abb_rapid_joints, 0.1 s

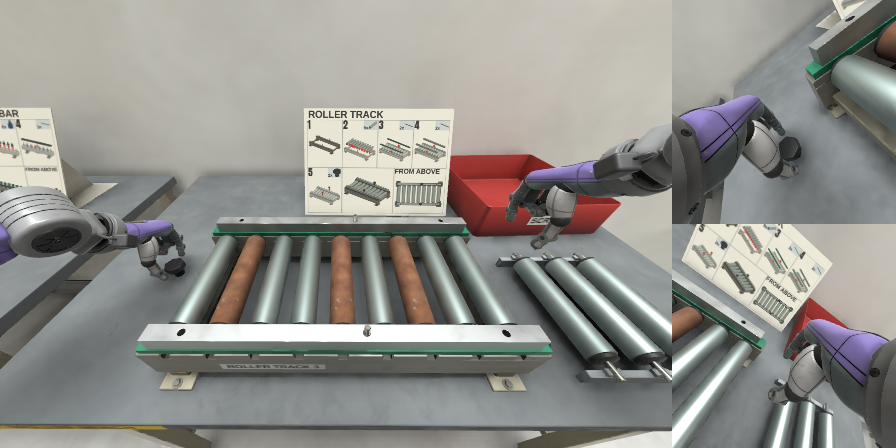R joints 130 81 -83 120 -105 73 -140, 500 -325 959, 0 0 -100, 100 1 0, 35, tips 15 12 124, 14 81 125, 6 44 74, -10 40 66. L joints 131 80 -107 112 63 -50 43, 529 356 836, 0 0 -100, -100 0 0, 33, tips 15 -14 124, 15 -80 126, 6 -44 74, -10 -40 66. Torso joints 315. Base. Head 0 39. Camera 202 0 1207, 78 0 -63, 0 -100 0
T_ROB_R: MoveAbsJ [130.4,81.2,-82.6,119.7,-105.3,72.8,-140.0], vmax, fine, tool0;
T_ROB_R: g_MoveTo 35.4;
T_ROB_R: Set_thumb [14.8,12.0,124.2];
T_ROB_R: Set_index [14.4,81.1,125.4];
T_ROB_R: Set_middle [6.4,43.6,74.5];
T_ROB_R: Set_ring [-9.8,40.1,66.1];
T_ROB_L: MoveAbsJ [130.6,79.9,-106.8,111.6,62.9,-50.3,42.7], vmax, fine, tool0;
T_ROB_L: g_MoveTo 33.0;
T_ROB_L: Set_thumb [14.7,-13.6,124.3];
T_ROB_L: Set_index [14.8,-79.6,125.8];
T_ROB_L: Set_middle [6.0,-43.7,74.1];
T_ROB_L: Set_ring [-10.2,-40.5,66.0];
Set_torso [314.9];
Set_base [0.0,0.0,0.0];
Set_head [0.0,38.9];

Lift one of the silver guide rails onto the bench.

T_ROB_R: g_MoveTo 35.3;
T_ROB_R: Set_thumb [14.8,12.0,124.3];
T_ROB_R: Set_index [14.4,82.0,125.4];
T_ROB_R: Set_middle [6.4,43.4,74.0];
T_ROB_R: Set_ring [-9.9,40.7,65.8];
T_ROB_L: MoveAbsJ [131.7,80.3,-105.5,111.9,64.7,-52.1,41.5], vmax, fine, tool0;
T_ROB_L: g_MoveTo 32.6;
T_ROB_L: Set_thumb [14.8,-13.7,124.3];
T_ROB_L: Set_index [14.8,-80.2,125.8];
T_ROB_L: Set_middle [5.7,-43.7,74.5];
T_ROB_L: Set_ring [-10.2,-40.5,66.1];
Set_base [-0.1,0.0,0.0];
